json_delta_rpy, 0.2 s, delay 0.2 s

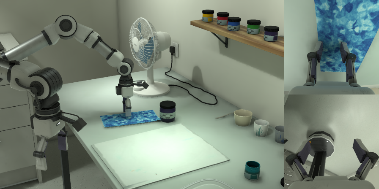R 680 -247 239, 0 0 -100, 0 -100 0, 96. L 575 545 25, 0 0 -100, 56 -83 0, 42. Camera 1234 -1062 806, -32 87 -37, 94 33 -2

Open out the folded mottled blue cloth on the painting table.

{"right": {"position": {"x": 0.0, "y": 0.1, "z": 0.0}}, "left": {"position": {"x": -0.5, "y": -0.1, "z": -2.0}}}
